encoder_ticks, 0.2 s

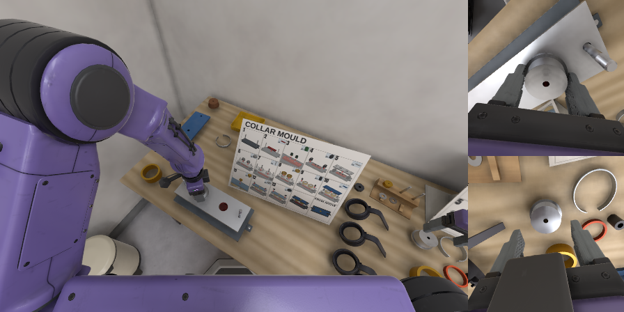R joints 146 133 53 91 -82 -123 41, 251 -674 894, 0 0 -100, -51 -86 0, 72. L joints 139 -16 13 118 16 -21 -61, 402 127 899, 0 0 -100, 98 22 0, 60. Torso joints 813. Base. Head 0 55. Camera 122 0 1518, 57 0 -82, 0 -100 0
3708,3561,2647,3082,1111,653,2510,72,3624,1863,2199,3394,2225,1812,1350,60,813,0,0,2048,2048,2673

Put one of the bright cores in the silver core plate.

3707,3561,2643,3079,1106,663,2538,72,3624,1863,2198,3394,2225,1812,1350,69,813,0,0,2048,2048,2673
